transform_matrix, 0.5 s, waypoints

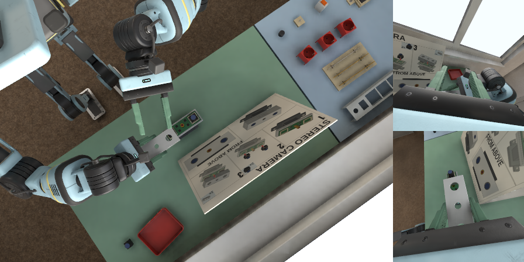R 563 124 143, 6 65 -75, 100 -10 0, 48. L 545 169 338, 83 -47 -29, -42 -88 23, 53. Base. Camera 650 206 992, -5 4 -100, 65 76 0
right matrix: 0.072 0.995 0.064 0.563 0.751 -0.097 0.653 0.124 0.656 0.001 -0.755 0.143; gripper: 0.048
left matrix: 0.360 -0.422 0.832 0.545 0.068 -0.878 -0.475 0.169 0.931 0.227 -0.287 0.338; gripper: 0.053
base: 0.000 0.000 0.000

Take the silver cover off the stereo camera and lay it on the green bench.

right matrix: 0.072 0.995 0.062 0.568 0.754 -0.095 0.650 0.057 0.653 0.000 -0.757 0.073; gripper: 0.038
left matrix: 0.614 -0.195 0.765 0.524 -0.050 -0.977 -0.209 0.179 0.788 0.091 -0.609 0.185; gripper: 0.040
